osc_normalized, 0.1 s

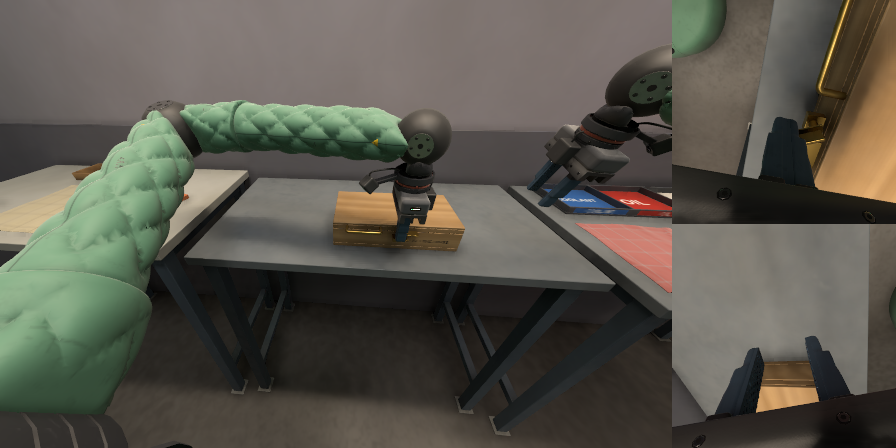R 677 -276 162, 24 14 -96, -95 -18 -26, 40. L 562 -5 78, 6 1 -100, 98 19 6, 0. Head 16 34. Camera 146 22 378, 79 23 -57, 28 -96 0

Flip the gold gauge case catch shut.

[0.000, 0.000, 0.000, 0.000, 0.000, 0.000, 0.27, 0.008, -0.009, -0.001, 0.000, 0.000, 0.000, 0.99, 0.000, 0.000]
